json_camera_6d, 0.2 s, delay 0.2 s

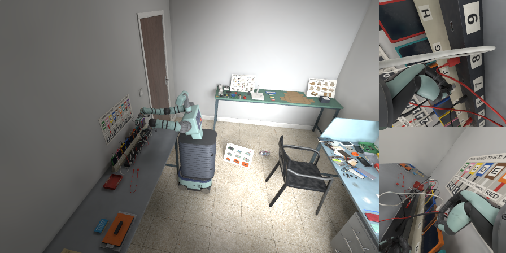R -583 -2 2096, -9 99 11, -50 5 -86, 0, tips 15 31 91, 16 43 92, 6 37 54. L -547 115 2154, -31 87 -38, 92 17 -36, 2, tips 13 -31 104, 17 -46 105, 4 -45 105. Base. Camera 2147, -1 -83 -55
{"right": {"position": [-0.583, -0.002, 2.096], "rotation": [0.860, 0.137, -0.491, -0.501, 0.052, -0.864], "gripper": 0.000, "thumb": [0.015, 0.031, 0.091], "index": [0.016, 0.043, 0.092], "middle": [0.006, 0.037, 0.054]}, "left": {"position": [-0.547, 0.115, 2.154], "rotation": [0.245, 0.462, 0.852, 0.918, 0.173, -0.357], "gripper": 0.002, "thumb": [0.013, -0.031, 0.104], "index": [0.017, -0.046, 0.105], "middle": [0.004, -0.045, 0.105]}, "base": [0.000, 0.000, 0.000]}

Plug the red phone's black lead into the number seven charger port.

{"right": {"position": [-0.583, 0.014, 2.105], "rotation": [0.860, 0.136, -0.491, -0.501, 0.052, -0.864], "gripper": 0.000, "thumb": [0.015, 0.036, 0.089], "index": [0.017, 0.038, 0.089], "middle": [0.005, 0.038, 0.054]}, "left": {"position": [-0.546, 0.129, 2.164], "rotation": [0.246, 0.461, 0.852, 0.916, 0.178, -0.361], "gripper": 0.000, "thumb": [0.015, -0.052, 0.095], "index": [0.017, -0.031, 0.098], "middle": [0.004, -0.038, 0.101]}, "base": [0.000, 0.000, 0.000]}
